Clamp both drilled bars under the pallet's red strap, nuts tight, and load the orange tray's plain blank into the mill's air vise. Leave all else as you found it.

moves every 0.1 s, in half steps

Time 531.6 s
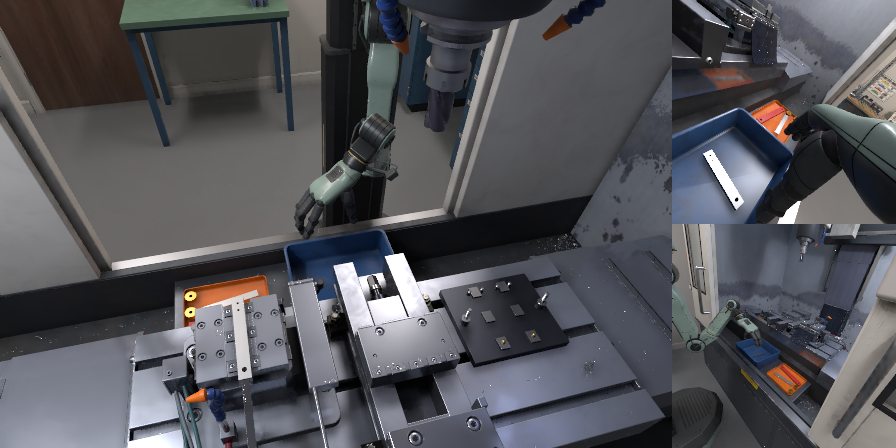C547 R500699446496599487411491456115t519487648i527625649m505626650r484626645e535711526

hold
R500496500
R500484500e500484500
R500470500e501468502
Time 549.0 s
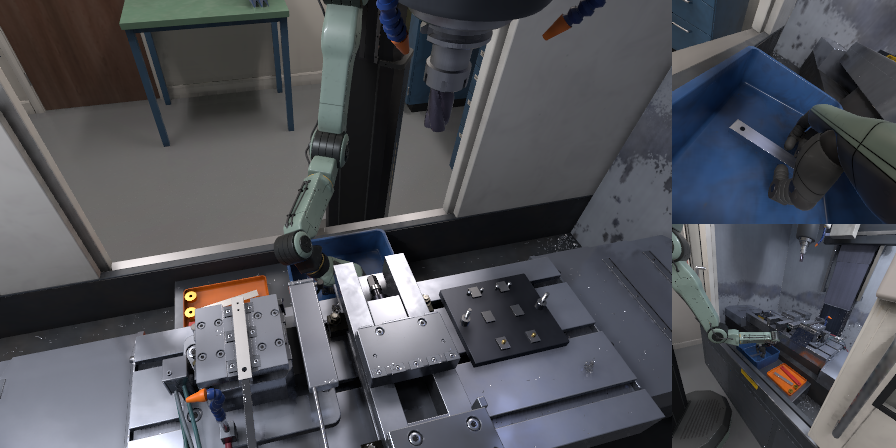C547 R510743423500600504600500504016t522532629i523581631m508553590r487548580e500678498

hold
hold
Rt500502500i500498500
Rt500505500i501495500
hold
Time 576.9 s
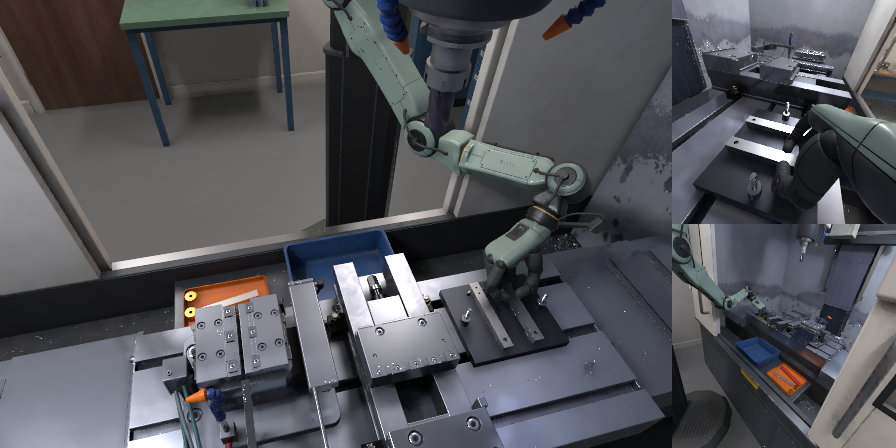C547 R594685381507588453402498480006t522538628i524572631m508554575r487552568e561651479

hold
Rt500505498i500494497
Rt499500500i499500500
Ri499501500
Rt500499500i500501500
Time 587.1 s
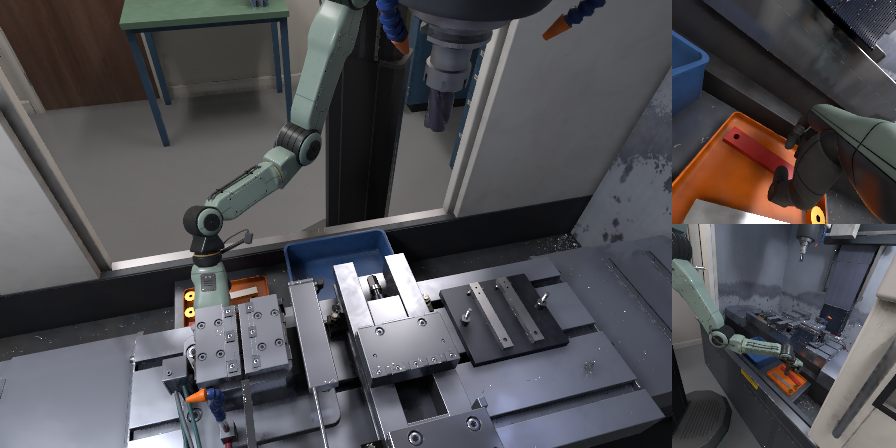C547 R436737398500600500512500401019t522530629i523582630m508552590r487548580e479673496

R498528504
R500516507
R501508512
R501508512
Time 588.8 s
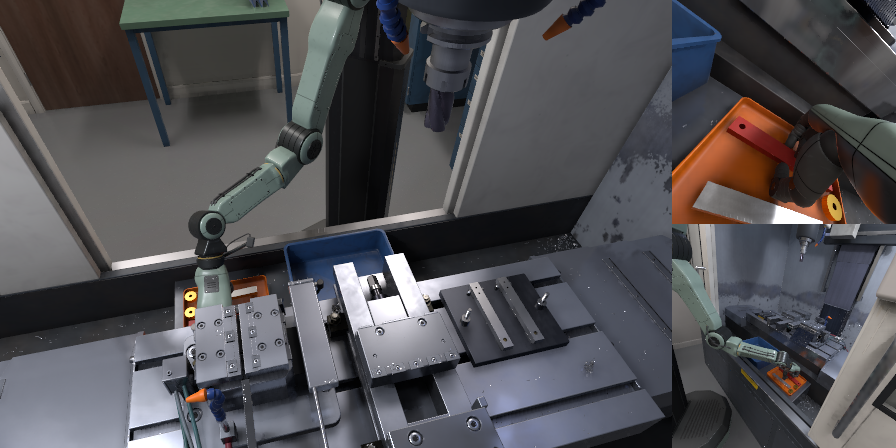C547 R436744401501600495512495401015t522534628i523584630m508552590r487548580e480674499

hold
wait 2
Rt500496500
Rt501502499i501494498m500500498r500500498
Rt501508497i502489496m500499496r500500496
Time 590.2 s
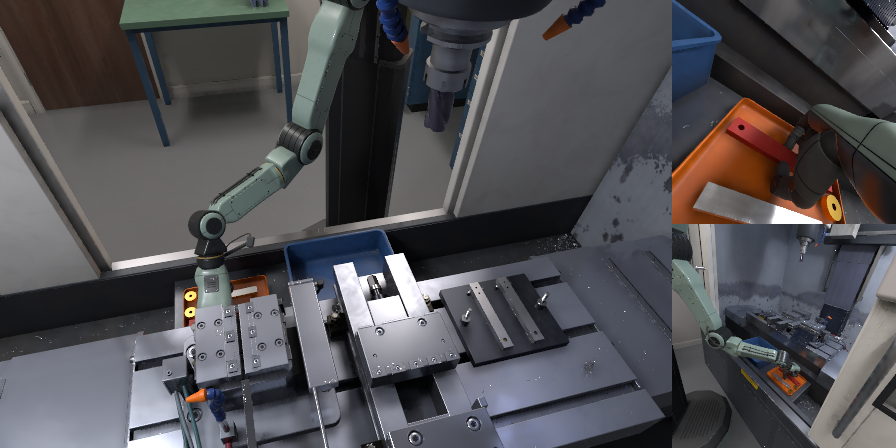C547 R436743401501600496512496401009t523537629i523579631m508552579r487549571e480674499

R499456498494500499500
R500442500494500499500
R500434500492500498500i503486493m500501498r500501498
R500438500490500500500
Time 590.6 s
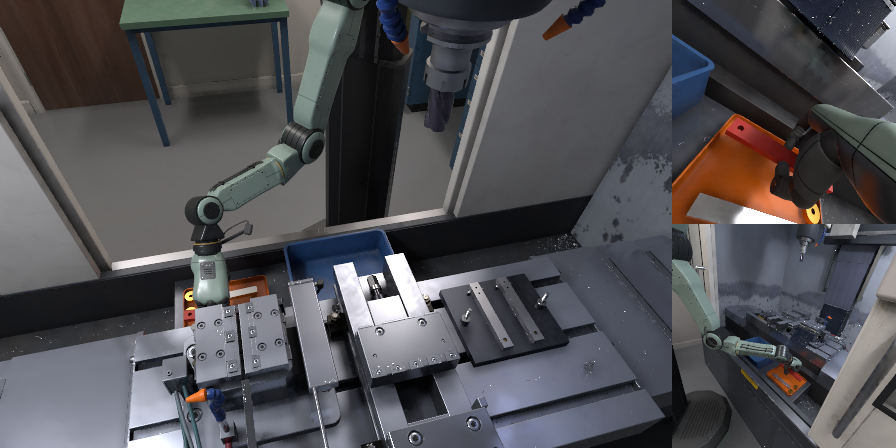C547 R436730401501599490512489401010t523537629i523578631m508554576r487550568e482676502

R500454500492500498500
R500468500
R501482502497500499500
R500492500
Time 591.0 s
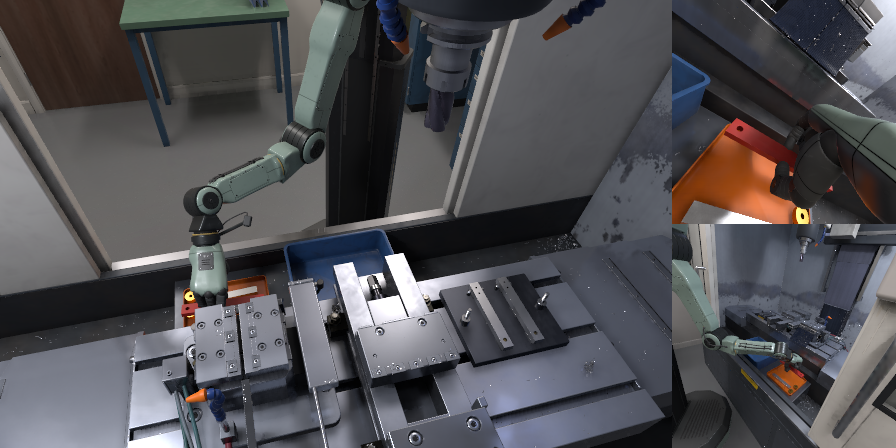C547 R436725401501599486512486402010t523537629i524578631m508554576r487551567e482676503

hold
hold
R511488505
R523476509496500501500
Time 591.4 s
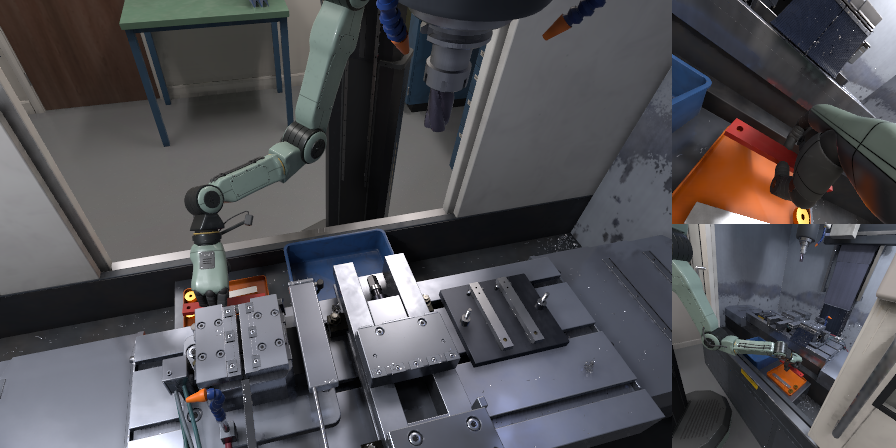C547 R437724401501599485511485402010t522537629i524578631m508554576r487551567e483677504

R538462513492500503500
R552452515491498501500
R564442519489498502500
R572436523488498504500
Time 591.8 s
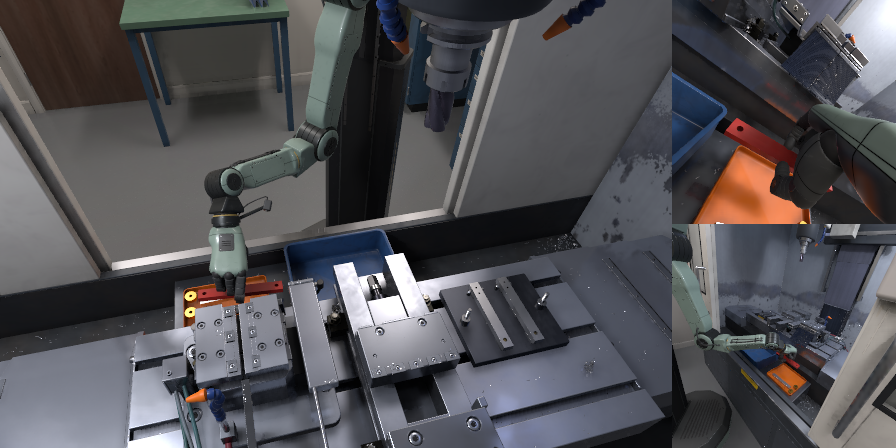C547 R449713404499597478513478403010t522537629i524578631m508554576r487551567e491681511

R577430524487498502500
R577428524487498502500
R579430523487498502500
R581432522487498502500
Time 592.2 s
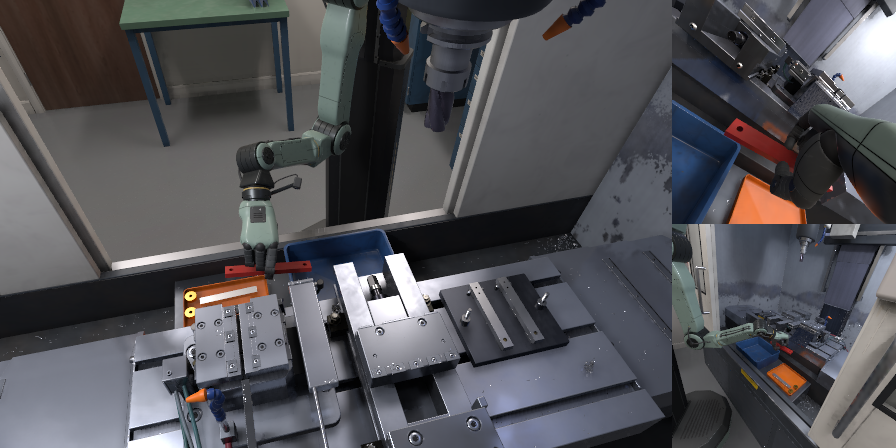C547 R465699408497595469514469406010t522537629i524578631m508554576r487551567e501684522

R581434519487498502500
R585438517487496499500
R587442513489496498500
R590444511491498497500
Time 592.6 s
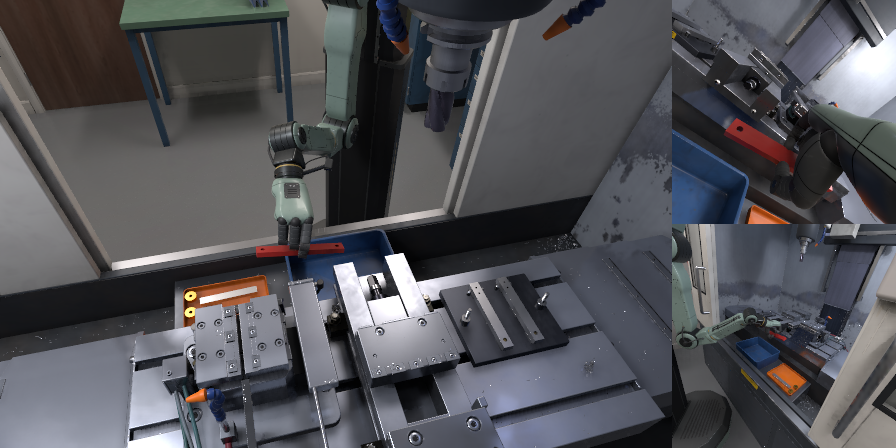C547 R486684412496591459516460410010t522537629i524578631m508554576r487551567e507685530

R594448506492498496500
R594454503494498495500
R597458499493498493500
R599462495494498492500t502514493r500501500
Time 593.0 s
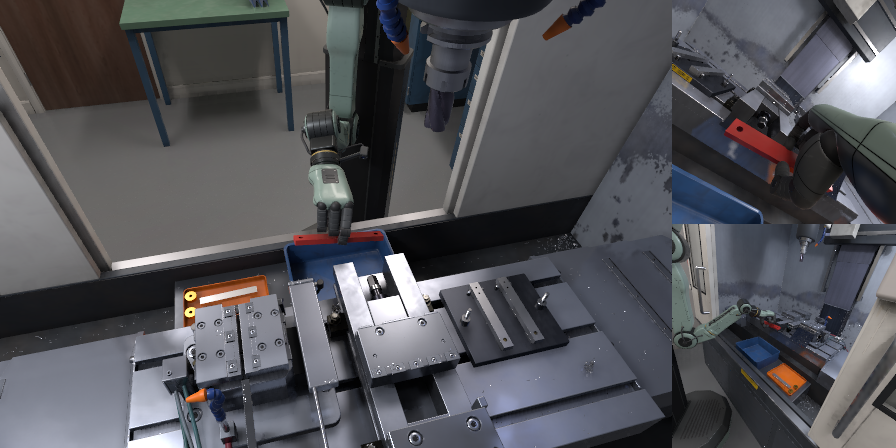C547 R508674411500589454515455412010t522537629i524578631m508554576r487551567e509685534

R599468492496498491500
R600472490498498489500
R600474487499498488500
R601476484498498487500
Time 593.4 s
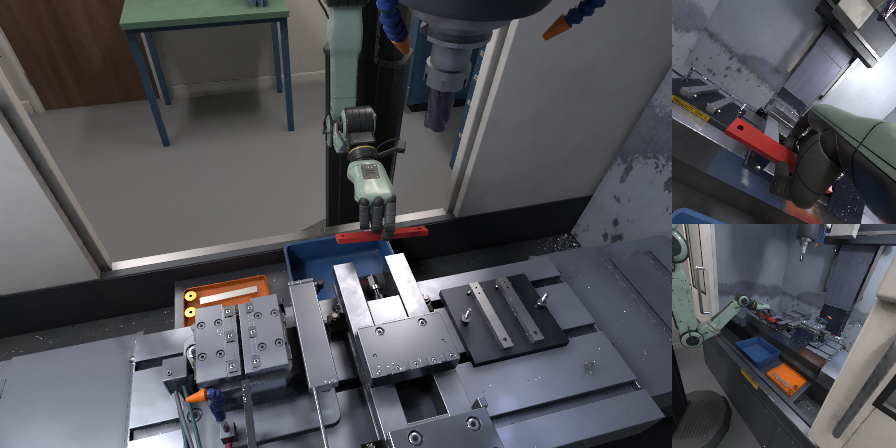C547 R530669408507588453512453413010t523536629i524578631m508554576r487552567e509685530

R601478484498498487500
R600478487499498488500
R599476485499498488500
R600478482500498490500
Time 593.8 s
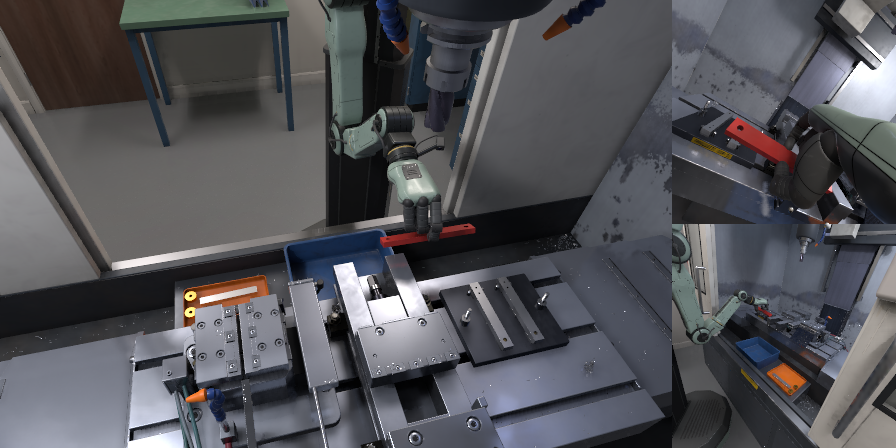C547 R551665405514587452509451413010t523536629i524578631m508554576r487552567e514684521

R598480476503498491500
R597482467505496494500
R591484452512496499500
R582488439517496503500
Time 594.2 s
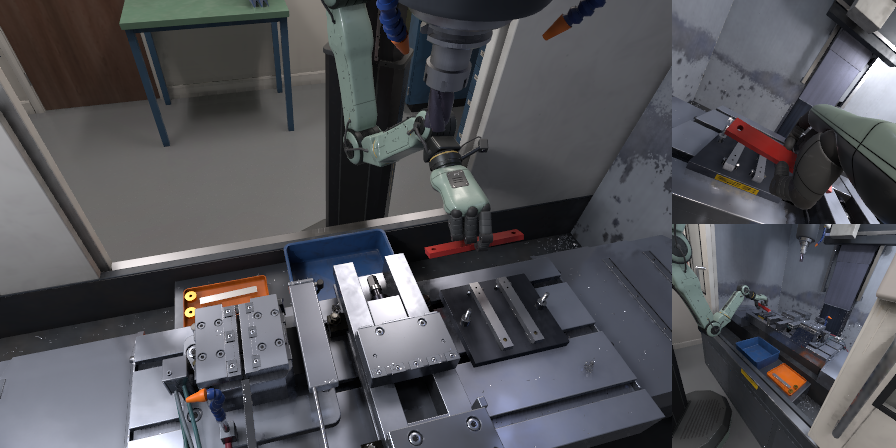C547 R575662395517590459509457410010t523536629i524578631m508554576r487552567e524680506

R565492429521496510500
R550496424523496513500
R538500425526496513500
R530506431527496515500
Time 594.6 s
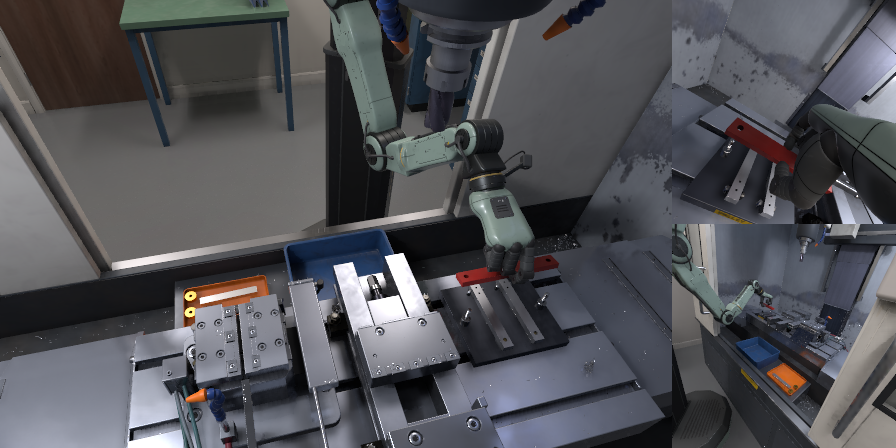C547 R585663379509597478515477404010t523537629i524578631m508554576r487552567e537667484

R522514444523496513500
R512526465521498510500
R503530483519500506500
R497526495514500503500
